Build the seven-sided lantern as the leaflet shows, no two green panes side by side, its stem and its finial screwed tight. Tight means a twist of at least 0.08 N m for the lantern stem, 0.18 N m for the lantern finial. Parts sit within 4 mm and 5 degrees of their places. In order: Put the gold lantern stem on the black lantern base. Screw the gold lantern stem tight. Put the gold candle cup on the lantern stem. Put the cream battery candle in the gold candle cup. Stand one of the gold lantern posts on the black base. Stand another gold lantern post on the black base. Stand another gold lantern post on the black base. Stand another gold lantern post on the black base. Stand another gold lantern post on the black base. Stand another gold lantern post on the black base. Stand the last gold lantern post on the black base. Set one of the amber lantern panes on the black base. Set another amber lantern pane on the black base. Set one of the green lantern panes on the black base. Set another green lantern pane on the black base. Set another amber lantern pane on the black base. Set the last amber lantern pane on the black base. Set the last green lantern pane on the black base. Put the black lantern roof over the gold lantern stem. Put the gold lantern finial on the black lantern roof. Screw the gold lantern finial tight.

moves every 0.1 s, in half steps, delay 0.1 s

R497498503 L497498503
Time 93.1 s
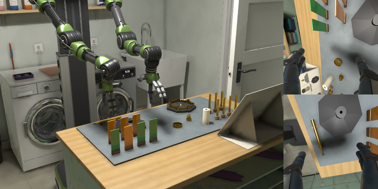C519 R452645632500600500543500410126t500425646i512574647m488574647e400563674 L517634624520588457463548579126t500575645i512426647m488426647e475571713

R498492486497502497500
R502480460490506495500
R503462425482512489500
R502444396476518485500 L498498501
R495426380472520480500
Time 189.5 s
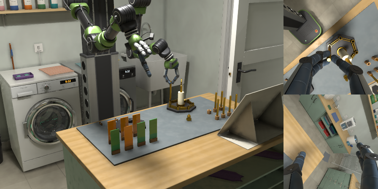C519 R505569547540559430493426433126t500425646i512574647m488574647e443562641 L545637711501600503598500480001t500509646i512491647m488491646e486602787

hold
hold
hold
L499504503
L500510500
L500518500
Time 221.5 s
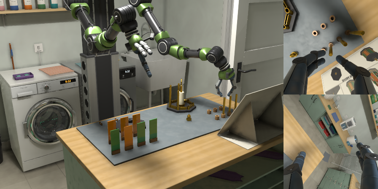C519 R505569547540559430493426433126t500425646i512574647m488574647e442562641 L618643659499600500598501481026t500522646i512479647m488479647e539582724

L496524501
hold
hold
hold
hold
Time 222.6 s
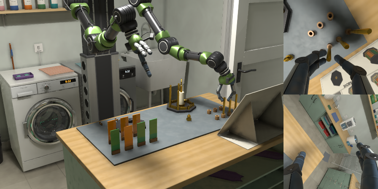C519 R505569547540559430493426433126t500425646i512574647m488574647e442562641 L618648659500600500598500480015t500515647i512483648m488483648e540581724

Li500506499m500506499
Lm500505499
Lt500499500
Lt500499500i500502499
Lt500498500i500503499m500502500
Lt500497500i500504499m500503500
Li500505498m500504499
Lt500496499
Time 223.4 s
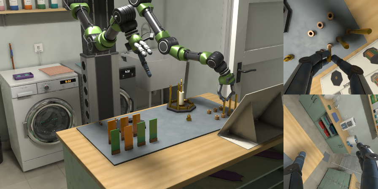C519 R505569547540559430493426433126t500425646i512574647m488574647e442562641 L618648659500600500598500480002t500509646i512491646m488490647e540581724

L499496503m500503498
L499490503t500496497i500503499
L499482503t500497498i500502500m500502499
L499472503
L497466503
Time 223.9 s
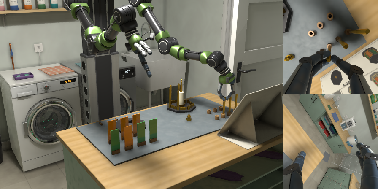C519 R505569547540559430493426433126t500425646i512574647m488574647e442562641 L618645659500600500598500480000t500508645i512491647m488491647e539582724

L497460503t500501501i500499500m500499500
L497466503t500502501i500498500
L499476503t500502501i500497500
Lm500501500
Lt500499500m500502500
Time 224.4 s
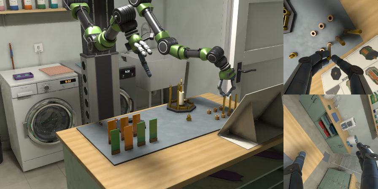C519 R505569547540559430493426433126t500425646i512574647m488574647e442562641 L618640659500600500598500480004t500510646i512489647m488490647e539582725

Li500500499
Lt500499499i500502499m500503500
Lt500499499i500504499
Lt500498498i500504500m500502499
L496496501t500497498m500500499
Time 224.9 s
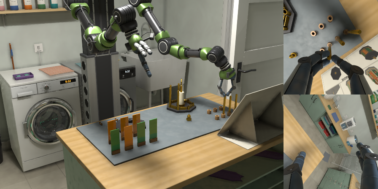C519 R505569547540559430493426433126t500425646i512574647m488574647e442562641 L618640659500600500598500480002t500510646i512490646m488491647e539582725

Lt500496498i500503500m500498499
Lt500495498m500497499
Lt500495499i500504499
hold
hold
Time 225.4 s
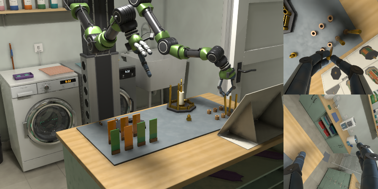C519 R505569547540559430493426433126t500425646i512574647m488574647e442562641 L618640659500600500598500480001t500507645i512490647m488488646e539582725

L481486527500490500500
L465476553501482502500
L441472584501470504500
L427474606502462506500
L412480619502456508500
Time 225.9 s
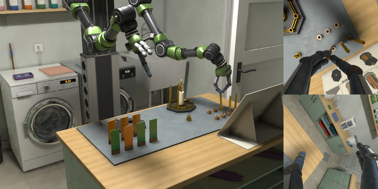C519 R505569547540559430493426433126t500425646i512574647m488574647e442562641 L610637670499600500600501494001t500507645i512490647m488487646e532590732

L405484623505454509500
L402486624505454509500
L402486624508452510500
L400484627508452512500
L400482625511452513500
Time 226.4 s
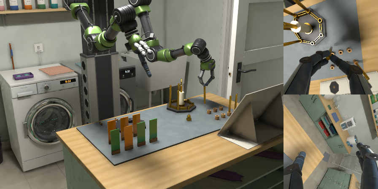C519 R505569547540559430493426433126t500425646i512574647m488574647e442562641 L589633697492600501595507529001t500507645i512490647m488487646e517600748

L405486615511452513500
L416494599511456513500
L439510570508466510500
L461524542506476506500
L481522521
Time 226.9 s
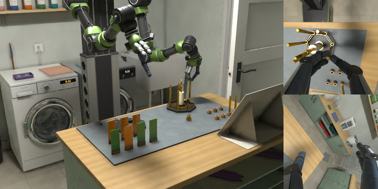C519 R505569547540559430493426433126t500425646i512574647m488574647e443562641 L575634713485599503585511552001t500507645i512490647m488487646e508603757

L492514509
L497504503501498502500
hold
hold
hold
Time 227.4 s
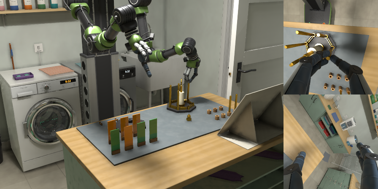C519 R505569547540559430493426433126t500425646i512574647m488574647e443562641 L574636714483599504583512554001t500507645i512490647m488487646e507603758

L499500503501500497500
L499502504502500493500
hold
hold
hold
hold
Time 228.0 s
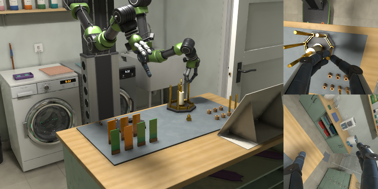C519 R505569547540559430493426433126t500425646i512574647m488574647e443562641 L574636714486599505583509554001t500507645i512490647m488487646e506603759

L499504503
L499510503
L499518503
L499524503
L499528503
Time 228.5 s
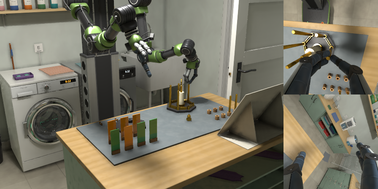C519 R505569547540559430493426433126t500425646i512574647m488574647e443562641 L574639714486599505583509554001t500507645i512490647m488487646e506603759

L499530503
hold
L498512501
hold
hold
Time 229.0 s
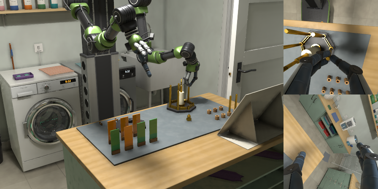C519 R505569547540559430493426433126t500425646i512574647m488574647e443562641 L574642714487599505583509555000t500506645i512492647m488487646e505603760

Lt500504501i500499499m500504500
L499500503t500506502i500497500
Lt500502501i500498500m500501500
Lt500497499i500500501m500498500
L501496502t500497499i500500501m500496500
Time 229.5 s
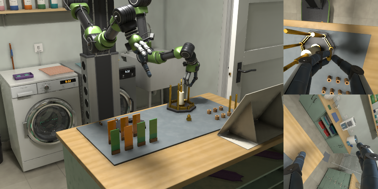C519 R505569547540559430493426433126t500425646i512574647m488574647e443562641 L575643714486599505583509554003t500509646i512490647m488488646e505604760

Lt500500499i500498500m500495500
L500494500t500503499i500497499m500495500
L498494501t500510500i500491499m500492500
L500478500t500512500i500490500m500491500
L504452499m500495500
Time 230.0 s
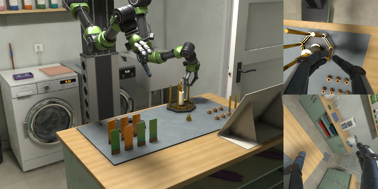C519 R505569547540559430493426433126t500425646i512574647m488574647e443562641 L575641714486599505583509554022t500519645i512481647m488478646e505603759

L524442484497512499500t500505500m500500501
L553454457495534497500i500499500
L584476429492552494500m500502500
L608494404490562495500
L620502390489564493500
